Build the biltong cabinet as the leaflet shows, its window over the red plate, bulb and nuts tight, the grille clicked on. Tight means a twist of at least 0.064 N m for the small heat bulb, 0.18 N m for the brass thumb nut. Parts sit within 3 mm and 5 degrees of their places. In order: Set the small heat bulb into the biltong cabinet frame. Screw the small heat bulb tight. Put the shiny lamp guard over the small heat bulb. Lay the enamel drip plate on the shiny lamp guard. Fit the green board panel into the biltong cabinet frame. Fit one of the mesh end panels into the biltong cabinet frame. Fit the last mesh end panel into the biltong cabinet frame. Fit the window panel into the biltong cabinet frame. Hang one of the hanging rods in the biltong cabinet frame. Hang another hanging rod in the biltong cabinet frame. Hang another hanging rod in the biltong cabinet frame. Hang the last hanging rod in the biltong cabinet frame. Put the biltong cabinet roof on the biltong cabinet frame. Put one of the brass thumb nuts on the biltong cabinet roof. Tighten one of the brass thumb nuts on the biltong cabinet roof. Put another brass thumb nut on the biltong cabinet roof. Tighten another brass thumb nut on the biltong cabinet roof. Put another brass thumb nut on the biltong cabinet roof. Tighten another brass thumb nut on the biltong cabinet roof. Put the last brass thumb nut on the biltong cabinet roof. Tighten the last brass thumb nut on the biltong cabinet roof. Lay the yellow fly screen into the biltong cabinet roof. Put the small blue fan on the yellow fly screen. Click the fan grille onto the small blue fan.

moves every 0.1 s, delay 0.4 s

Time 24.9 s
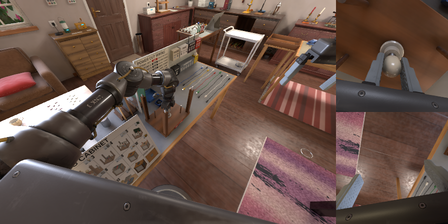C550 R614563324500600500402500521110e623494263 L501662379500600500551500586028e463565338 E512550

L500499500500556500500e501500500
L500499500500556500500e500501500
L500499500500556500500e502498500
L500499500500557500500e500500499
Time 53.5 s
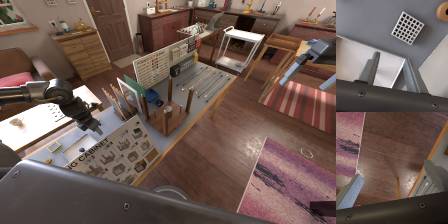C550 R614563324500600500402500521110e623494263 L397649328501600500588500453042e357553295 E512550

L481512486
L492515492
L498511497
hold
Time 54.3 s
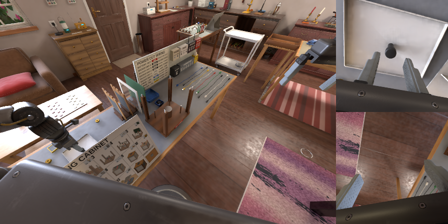C550 R614563324500600500402500521110e623494263 L374659311500600500583500444042e346561266 E512550

L497513501
L498519501
L499522500
L500519500
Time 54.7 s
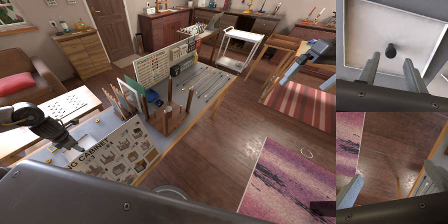C550 R614563324500600500402500521110e623494263 L374660311500600500583500444042e346561266 E512550

L499513500
L500507500
L500502500
hold
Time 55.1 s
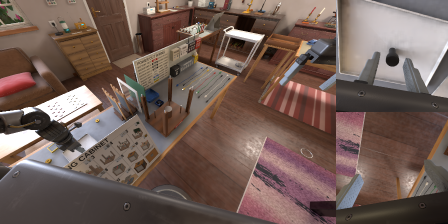C550 R614563324500600500402500521110e623494263 L374668311500600500583500444042e347561270 E512550

L500499499500500500469
hold
hold
hold
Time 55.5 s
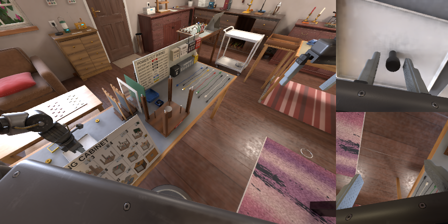C550 R614563324500600500402500521110e623494263 L373670311500600500583500444042e347561273 E512550

hold
hold
hold
hold
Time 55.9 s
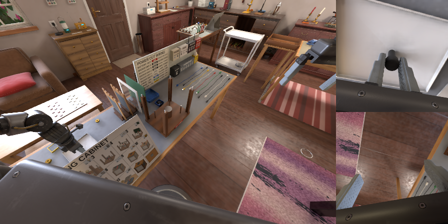C550 R614563324500600500402500521110e623494263 L373670311500600500583500444023e347561272 E512550

L500492501
L502483502
L510478507
L519475512
L528468521
L535460528
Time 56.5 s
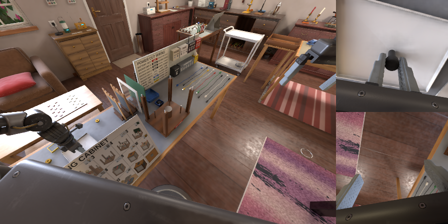C550 R614563324500600500402500521110e623494263 L374668311500600500583500444023e347561272 E512550

L537457530
L537456529
L536453527
L536450526
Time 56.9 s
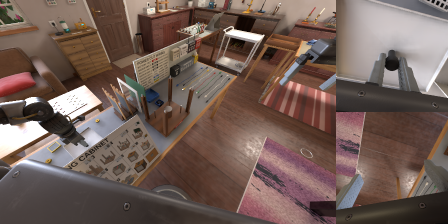C550 R614563324500600500402500521110e623494263 L382657318500600500583500444023e348560275 E512550

L535450526e522467534
L535449528e527453533
L535449527500497500500e531447529
L536449525500493500500e534449525
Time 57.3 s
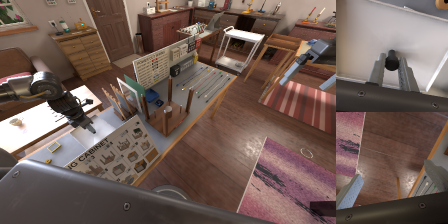C550 R614563324500600500402500521110e623494263 L397638330500600500583500444023e354554289 E512550

L536447524500485500500e536449520
L536447523501479500500e539450516
L539452523501476500500e542455515
L544456523500475500500e545463517
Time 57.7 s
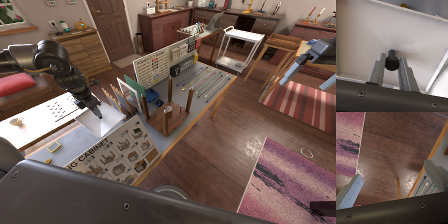C550 R614563324500600500402500521110e623494262 L412617341500600500585499447023e364537302 E512550

L549462524500474500500e551465517
L552468525500473500500e555470517
L554478524501474500500e554481518
L557486523501474500500e555492521
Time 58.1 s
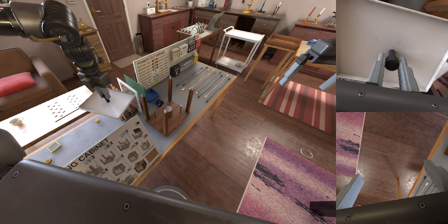C550 R614563324500600500402500521110e623494263 L428596351500600500597500475023e380516310 E512550

L558495521501474500500e556500522
L560500521500474500500e560501519
L560506522500475500500e563503515
L559510522501475500500e563510514
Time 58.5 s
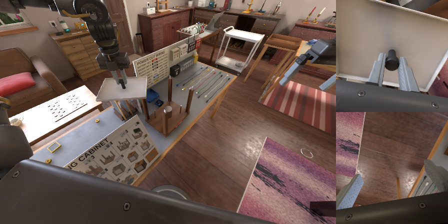C550 R614563324500600500402500521110e623494263 L450585361500600500599500514023e402504317 E512550

L560515521501475500500e562520514
L559520519501476500500e563526512
L549523516500483500500e554527507
L537524512501490500500e542525505
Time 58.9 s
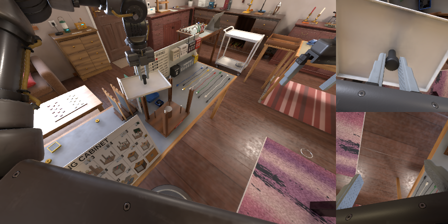C550 R614563324500600500402500521110e623494262 L475586370500600499587501550023e428504325 E512550

L521523507501496500500e522520504
L508521503
L500512501500500499500
L498503501
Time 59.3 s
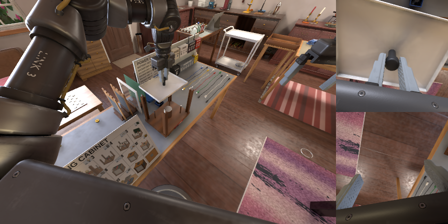C550 R614563324500600500402500521110e622494262 L498595377500600499568501573023e454514330 E512550

hold
hold
hold
hold
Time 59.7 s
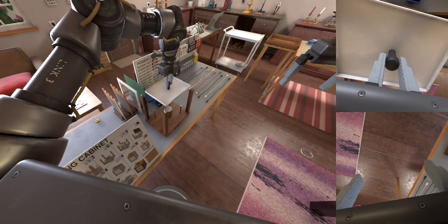C550 R614563324500600500402500521110e623494263 L502602378500600500566500575023e461521332 E512550

L498506500
L497512500499499499500
L498513500
L500509500
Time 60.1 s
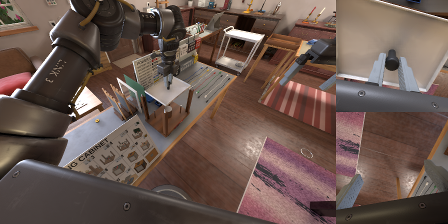C550 R614563324500600500402500521110e623494263 L502602379500600500567500575023e460521332 E512550

L501506500
L501505500
L500505499
L499504499
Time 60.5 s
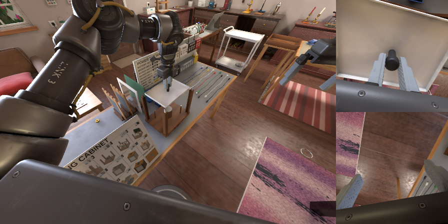C550 R614563324500600500402500521110e623494262 L501606379501600499566500575023e459524333 E512550

L499503499
hold
hold
hold
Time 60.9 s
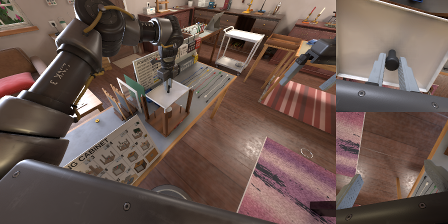C550 R614563324500600500402500521110e623494263 L502609379502600500566499575023e459526334 E512550

hold
hold
L499493500
L498488500
L499489500
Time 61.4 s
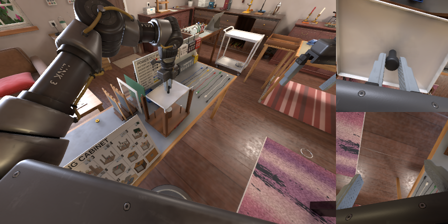C550 R614563324500600500402500521110e623494263 L502610379502600500566499575023e458526334 E512550

hold
hold
hold
hold
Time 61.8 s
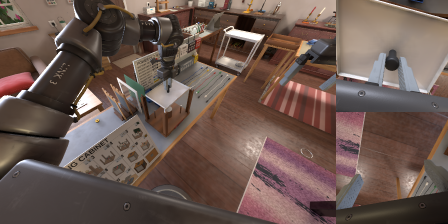C550 R614563324500600500402500521110e623494262 L501607379501600499566500575023e459525333 E512550

L500499500499500501500
L500500499
L500501499499500502500
L499502499499500502500
L499502499499500501500
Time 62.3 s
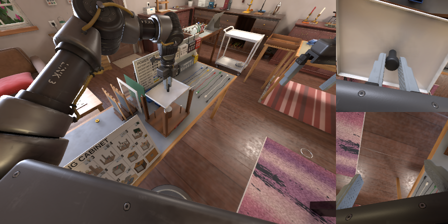C550 R614563324500600500402500521110e623494262 L501607379501600499566500575023e459524333 E512550

L500503500
L500504499
L500504499
L500502499
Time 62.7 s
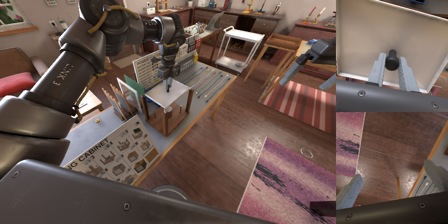C550 R614563324500600500402500521110e623494263 L501607379499600497566503575023e462525333 E512550

hold
hold
hold
hold
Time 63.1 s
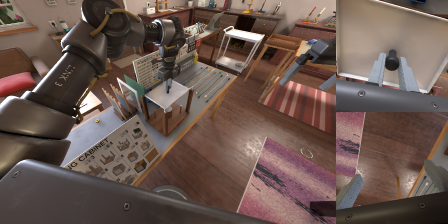C550 R614563324500600500402500521110e623494263 L501609379499600497566503575023e462527333 E512550

L500509500
L500520500
L500531499
L500537500
L499541499
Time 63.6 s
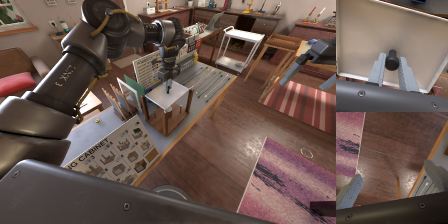C550 R614563324500600500402500521110e623494263 L501610379499600497566503575023e462527334 E512550

L500541499
L500537499
L500531500
L499521500
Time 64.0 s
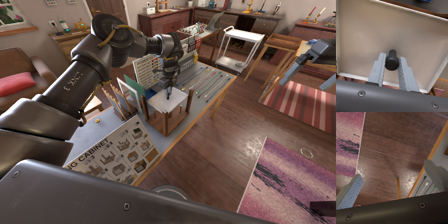C550 R614563324500600500402500521110e623494263 L501624378498600497566504575023e462535336 E512550

L499512499
L499507499500500500500
L499506499
L500503499
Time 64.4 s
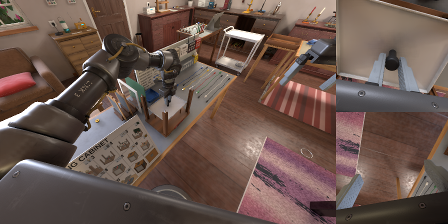C550 R614563324500600500402500521110e623494263 L501639378498600497566504575023e462546338 E512550

hold
hold
hold
hold
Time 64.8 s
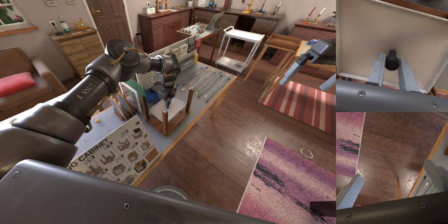C550 R614563324500600500402500521110e623494263 L501643378499600497566504575023e463549338 E512550

L500500500500500500517
hold
hold
hold
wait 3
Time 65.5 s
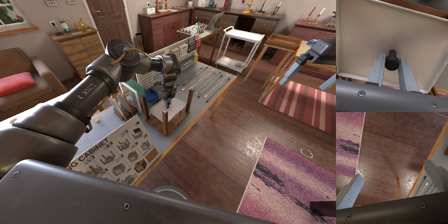C550 R614563324500600500402500521110e623494263 L501643378498600497566504575030e463549338 E512550

hold
L500489500
L499480501e498484499
L497477502e496482499
L492481502e494483499
L479481506500501500500e484482501
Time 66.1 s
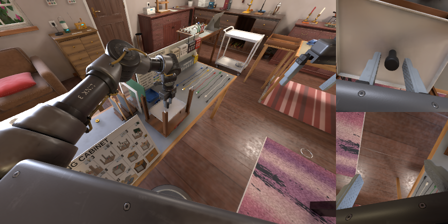C550 R614563324500600500402500521110e623494263 L501643378498600497566504575040e463549338 E512550

L465479509500502500500e472482503
L453476512500504499500e460481503
L446475513500506499494e456484502
L445474513501507500500e459485500
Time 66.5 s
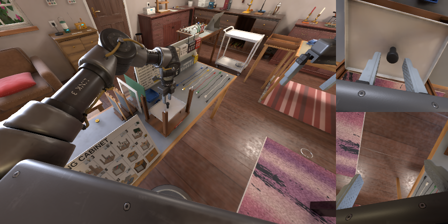C550 R614563324500600500402500521110e623494263 L498634379498600497566504575040e461542338 E512550

L446476510501507500500e461483497
L445480505500506500505
L443482500500506500500
L441484495501507500500
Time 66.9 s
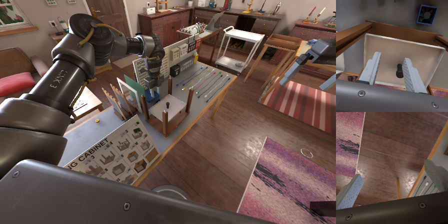C550 R614563324500600500402500521110e623494263 L479624384499600497571502570040e446535339 E512550

L443485492501506500500
L452488492500504500500
L463490493500502500500
L481495496500501500500
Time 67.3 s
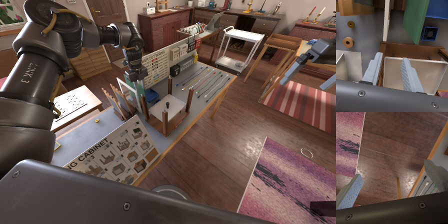C550 R614563324500600500402500521110e622494263 L455615386499600499577502563034e428528336 E512550

L494498499
hold
hold
B500500499
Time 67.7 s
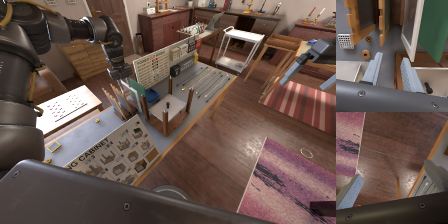C550 R614563324500600500402500521110e623494263 L437611383500600500581501559034e411523331 E512550

B500500492
B500500478
R502500499 B500500461
L504499500 B500500447
